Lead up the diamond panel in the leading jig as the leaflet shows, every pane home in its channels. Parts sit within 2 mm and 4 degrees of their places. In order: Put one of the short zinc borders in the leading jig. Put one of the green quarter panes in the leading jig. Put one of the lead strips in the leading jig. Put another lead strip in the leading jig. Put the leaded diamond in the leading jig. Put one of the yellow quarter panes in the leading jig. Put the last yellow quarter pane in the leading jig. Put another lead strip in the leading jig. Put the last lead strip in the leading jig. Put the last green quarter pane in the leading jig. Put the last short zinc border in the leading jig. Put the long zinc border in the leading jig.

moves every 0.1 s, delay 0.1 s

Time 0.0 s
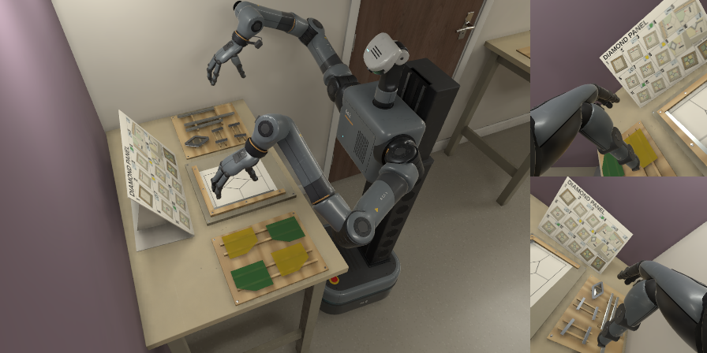C547 R466693559500600500405500469096t517487622i529606624m506607625r482607621e548680622 L478706439500600500595500530096t517513622i529394623m506393625r482393621e559710399

hold
R500498500 L500498500
R500495500e500495500 L500495500e500495500
R500489500e500490500 L500489500e500489500
R501484500e500485500 L501484500e500484500
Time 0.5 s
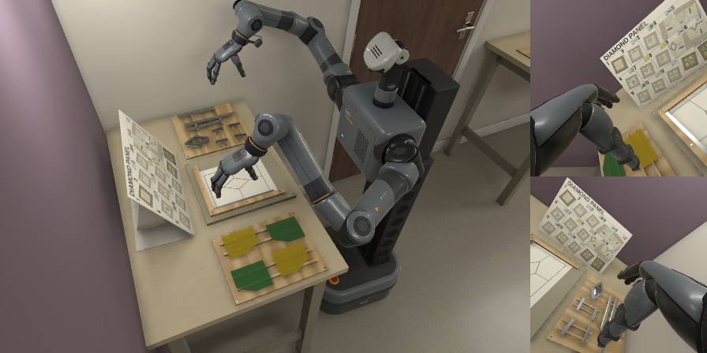C547 R466690559500600500405500469096t517487622i529606624m506607625r482607621e548678622 L477704439500600500595500530096t517513622i529394623m506393625r482393621e559708399

R501480500e501480500 L501480500e500481500
R500476500e501475499 L500475500e499478501
R500475500e501475499 L500475500e499477501
R500477500e500478500 L500478500e500478500
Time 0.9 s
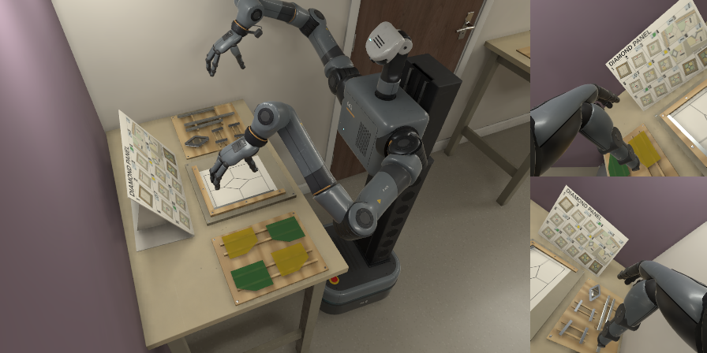C547 R466681559500600500405500469096t517487622i529606624m506607625r482607621e548668622 L478694439500600500595500530096t517513622i529394623m506393625r482393621e559699399

R500478500e500478500 L500478500e500478500
R500478500e500478500 L500478500e500478500
R500478500e500478500 L501478500e500479500
R501478500e500478500 L501478500e500478500
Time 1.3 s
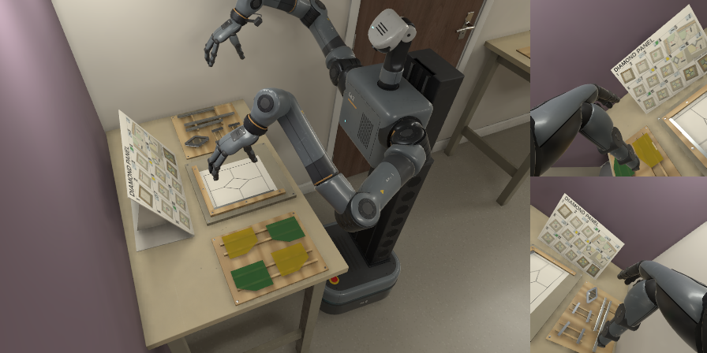C547 R466671559500600500405500469096t517487622i529606624m506607625r482607621e548658622 L478684439500600500595500530096t517513622i529394623m506393625r482393621e559689399

R501478500e500478500 L500478500e500478500
R500478500e500478500 L500478500e500478500
R500479499e499479500 L500480500e501479499
R500480500e499480500 L500480500e501479499
